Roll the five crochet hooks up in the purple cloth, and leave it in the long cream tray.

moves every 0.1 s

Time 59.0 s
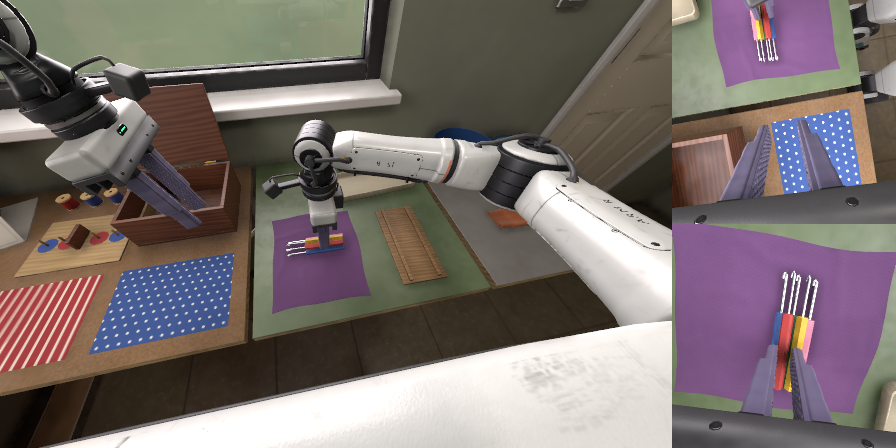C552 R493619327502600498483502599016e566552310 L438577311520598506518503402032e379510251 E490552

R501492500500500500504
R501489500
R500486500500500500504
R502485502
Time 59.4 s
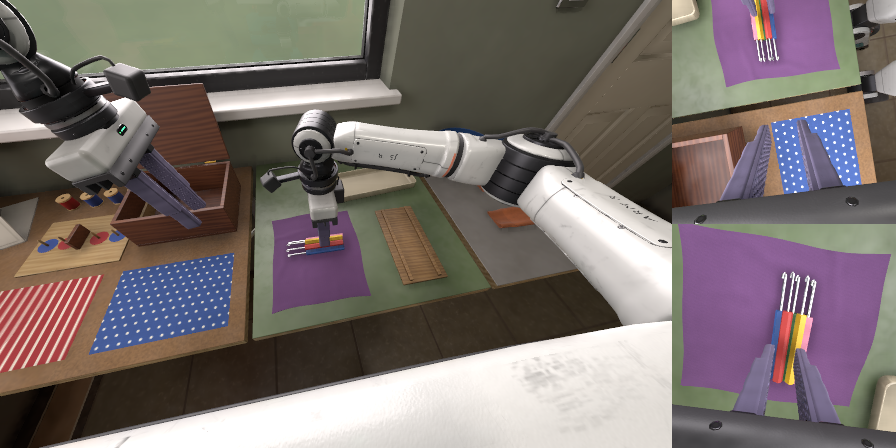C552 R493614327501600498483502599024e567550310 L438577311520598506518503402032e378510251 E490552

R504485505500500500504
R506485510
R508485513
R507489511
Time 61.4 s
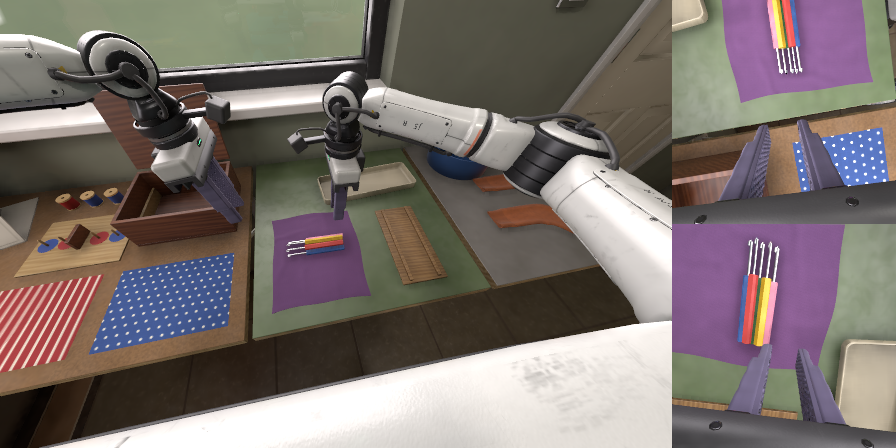C552 R501607342496600498483501598030e573546310 L448590324515599505517502402034e390513267 E490552

R508505516500500502500 L519526525500499502495
R507506514500500502500 L517526523500500502500
R504507511 L514525519501500502500
R503508509500500501503 L512523515501500502500
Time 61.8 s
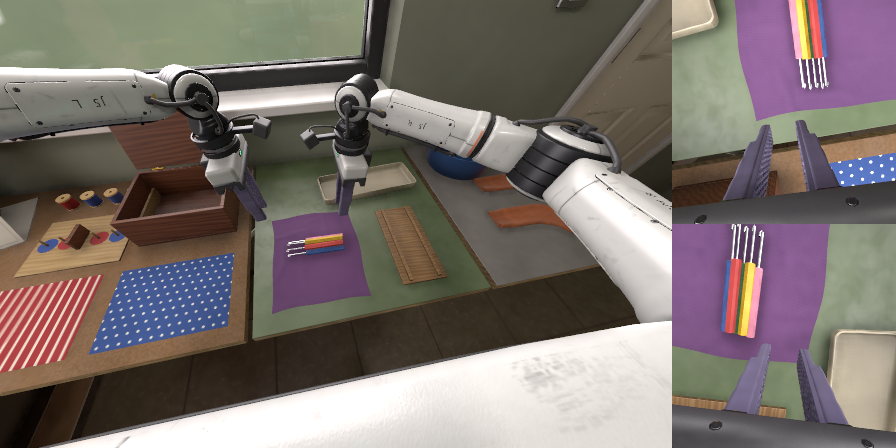C552 R504610349493600497483501598033e575547310 L457603335511599504518502402029e401519278 E490552

R502509507500500501496 L508522512
R501511506 L505523510500500501500
R500514505 L504525509500500502500
R500517504 L504526508e513511508
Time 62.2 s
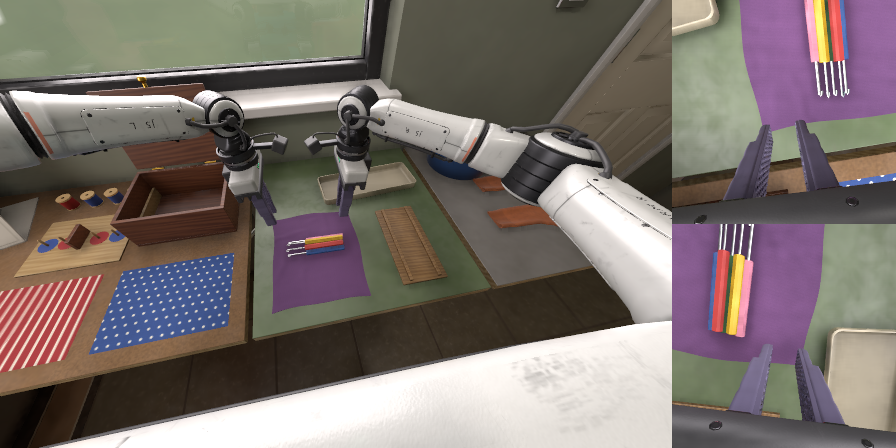C552 R504616351492600497483501599029e574549310 L459614339509600503518502402029e408525283 E490552

R500517504 L504524508501500501500
R500515504 L503520507
R500512503 L502515505500500501500
R501509502 L501510504
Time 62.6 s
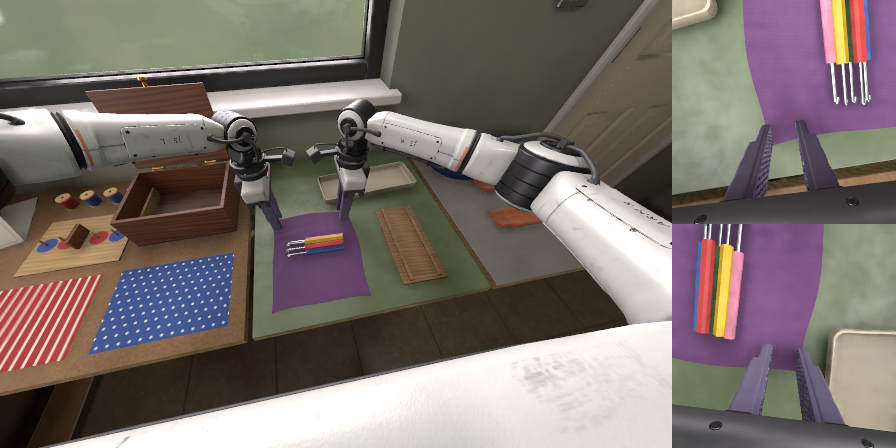C552 R505622353492600497483501599029e573552309 L460622342508600503518502402029e413529285 E490552

hold
L500501500
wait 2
R500500500
hold
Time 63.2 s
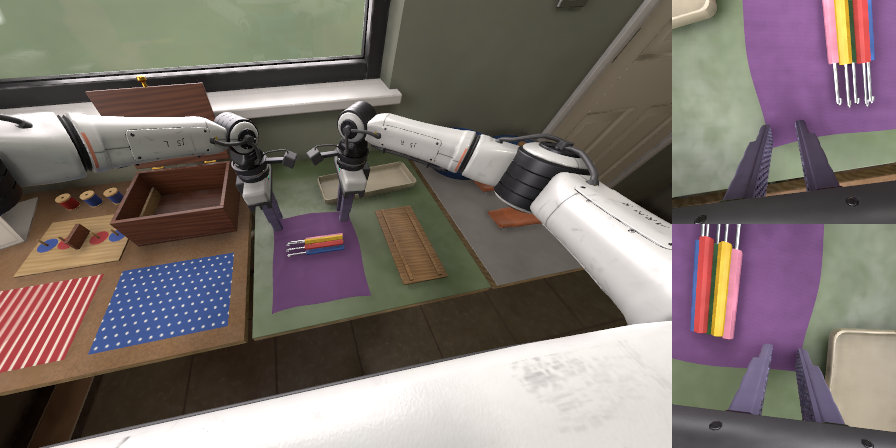C552 R505622353492600497483501599029e573553309 L460622342508600504518502402029e414530286 E490552

hold
R500501500 L500501501
R500503499 L501502501
R500503499 L501503501
R500503499 L501503501
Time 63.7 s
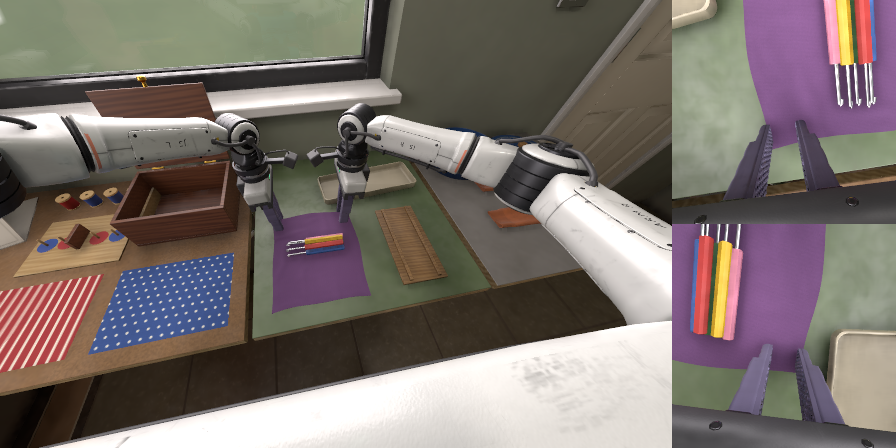C552 R505623353492600497483501599029e573553309 L461623342508600504518502402029e414531286 E490552

L501502501
hold
hold
hold
L500501500
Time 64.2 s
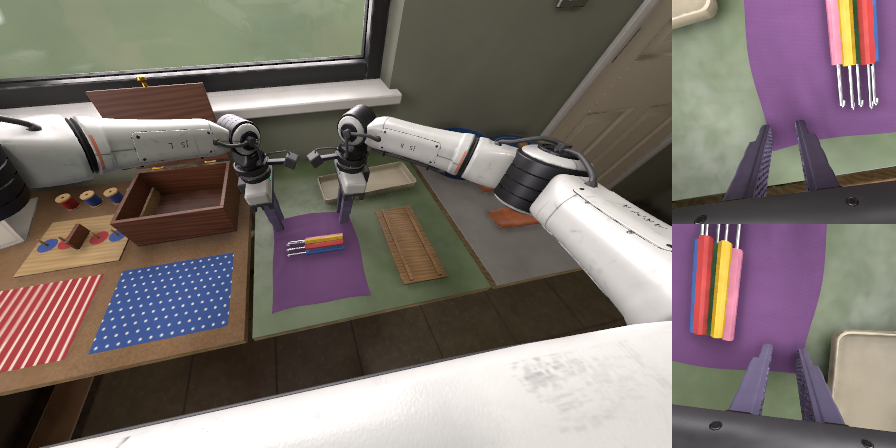C552 R505624353492600497483501599029e573553309 L461624343508600504518502402029e414531286 E490552

R500502500 L500502500
R500503500 L500503500
R500503500 L500503500
R500504500 L500504500
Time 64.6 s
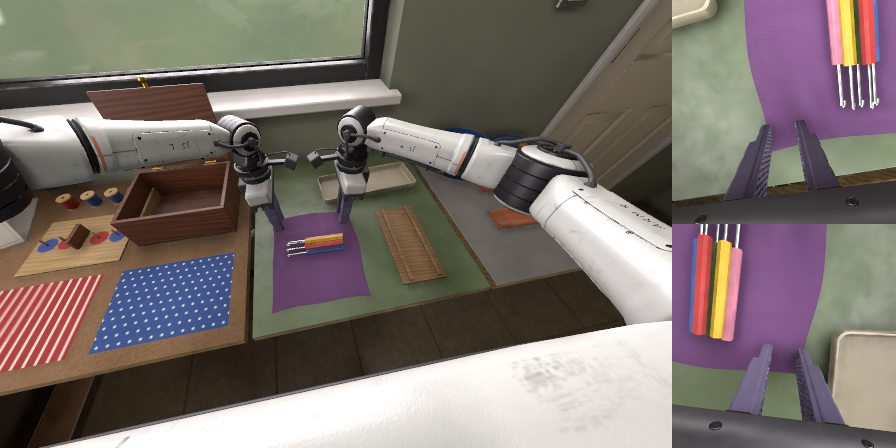C552 R505624353492600498483501599029e573554309 L461624343508600504518502402029e415531286 E490552

R500504500500500499500
hold
hold
R500504499500500500493 L500503499500500500493
